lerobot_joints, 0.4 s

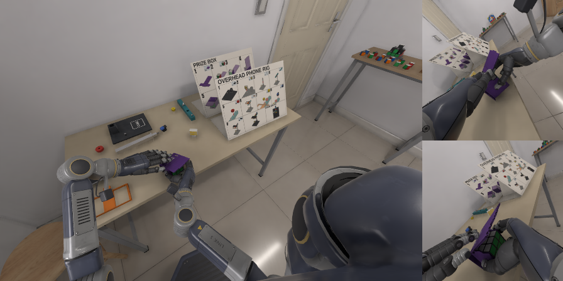R joints 41 -18 -74 94 -89 -46 157, 479 -8 43, 85 44 -31, 46 -89 0, 62, tips 15 13 124, 23 90 125, 6 89 126, -10 41 62, -22 39 56. L joints 20 24 -21 94 53 -93 -56, 468 87 51, 5 -17 -98, -30 94 -18, 29, tips 55 -104 74, 26 -143 98, 4 -153 102, -18 -145 97, -40 -123 85. Torso joints 505. Base. Camera 105 -28 603, 61 -24 -75, -36 -93 0
{"right_j1.pos": 40.8, "right_j2.pos": -18.4, "right_j3.pos": -74.3, "right_j4.pos": 93.6, "right_j5.pos": -89.1, "right_j6.pos": -45.6, "right_j7.pos": 156.9, "right_grip.pos": 64, "right_thumb_x.pos": 14.7, "right_thumb_y.pos": 12.5, "right_thumb_z.pos": 124.3, "right_index_x.pos": 23.3, "right_index_y.pos": 89.6, "right_index_z.pos": 125.3, "right_middle_x.pos": 6.4, "right_middle_y.pos": 88.8, "right_middle_z.pos": 125.5, "right_ring_x.pos": -9.5, "right_ring_y.pos": 40.7, "right_ring_z.pos": 61.8, "right_little_x.pos": -21.7, "right_little_y.pos": 39.4, "right_little_z.pos": 56.1, "left_j1.pos": 20.0, "left_j2.pos": 24.3, "left_j3.pos": -21.4, "left_j4.pos": 94.1, "left_j5.pos": 52.7, "left_j6.pos": -93.5, "left_j7.pos": -56.2, "left_grip.pos": 30, "left_thumb_x.pos": 55.4, "left_thumb_y.pos": -104.1, "left_thumb_z.pos": 74.2, "left_index_x.pos": 26.2, "left_index_y.pos": -142.8, "left_index_z.pos": 97.6, "left_middle_x.pos": 4.2, "left_middle_y.pos": -153.3, "left_middle_z.pos": 102.0, "left_ring_x.pos": -17.8, "left_ring_y.pos": -144.9, "left_ring_z.pos": 97.1, "left_little_x.pos": -39.8, "left_little_y.pos": -122.7, "left_little_z.pos": 85.3, "t1.pos": 504.6, "forward.pos": 0.0, "left.pos": 0.0, "turn_left.pos": 0.0}

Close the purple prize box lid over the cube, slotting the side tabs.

{"right_j1.pos": 40.8, "right_j2.pos": -18.4, "right_j3.pos": -74.3, "right_j4.pos": 93.5, "right_j5.pos": -89.1, "right_j6.pos": -45.6, "right_j7.pos": 156.9, "right_grip.pos": 69, "right_thumb_x.pos": 14.8, "right_thumb_y.pos": 10.8, "right_thumb_z.pos": 124.3, "right_index_x.pos": 24.3, "right_index_y.pos": 91.3, "right_index_z.pos": 125.3, "right_middle_x.pos": 6.5, "right_middle_y.pos": 91.5, "right_middle_z.pos": 125.5, "right_ring_x.pos": -9.5, "right_ring_y.pos": 40.6, "right_ring_z.pos": 60.7, "right_little_x.pos": -21.2, "right_little_y.pos": 39.7, "right_little_z.pos": 56.5, "left_j1.pos": 19.9, "left_j2.pos": 24.3, "left_j3.pos": -21.4, "left_j4.pos": 94.1, "left_j5.pos": 52.6, "left_j6.pos": -93.5, "left_j7.pos": -56.3, "left_grip.pos": 31, "left_thumb_x.pos": 55.0, "left_thumb_y.pos": -103.8, "left_thumb_z.pos": 74.2, "left_index_x.pos": 27.3, "left_index_y.pos": -144.1, "left_index_z.pos": 96.6, "left_middle_x.pos": 4.4, "left_middle_y.pos": -153.3, "left_middle_z.pos": 102.4, "left_ring_x.pos": -17.6, "left_ring_y.pos": -144.3, "left_ring_z.pos": 97.1, "left_little_x.pos": -39.5, "left_little_y.pos": -121.8, "left_little_z.pos": 86.1, "t1.pos": 504.6, "forward.pos": 0.2, "left.pos": 0.1, "turn_left.pos": 0.0}
